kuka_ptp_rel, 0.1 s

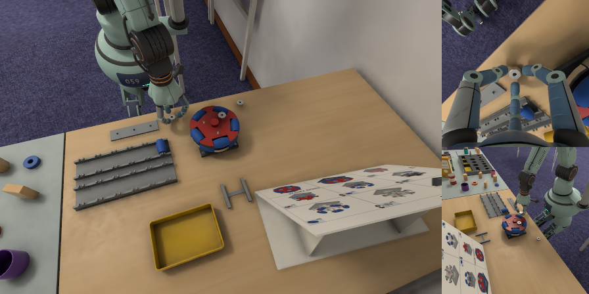R joints -22 16 125 -7 31 1, 334 147 27, -1 0 -100, 89 45 -1, 29, tips 0 -23 147, 19 11 146, -20 11 147. Torso joints 212. Base. Camera 791 215 572, -49 11 -86, 17 98 3

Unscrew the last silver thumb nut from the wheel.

PTP_REL {A1 -0.16, A2 -1.85, A3 -0.51, A4 0.38, A5 2.32, A6 2.84}
GRIP(18.9)
SET_thumb({thumb_x 0.0, thumb_y 1.0, thumb_z 0.0})
